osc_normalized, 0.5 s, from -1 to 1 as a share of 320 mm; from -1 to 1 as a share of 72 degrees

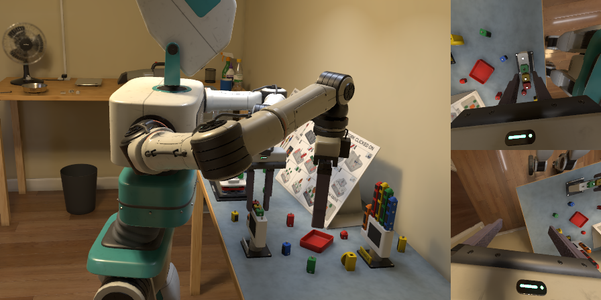R 430 -281 1117, 0 0 -100, 19 98 0, 128. L 314 -1 981, 0 0 -100, -97 -22 0, 36. Base. Camera 242 -1217 1553, -2 95 -32, 100 4 5

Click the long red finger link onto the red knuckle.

[0.000, 0.000, 0.000, 0.000, 0.000, 0.000, -1.00, 0.016, 0.021, 0.087, 0.000, 0.000, -0.007, 0.44, 0.000, 0.000, 0.000]
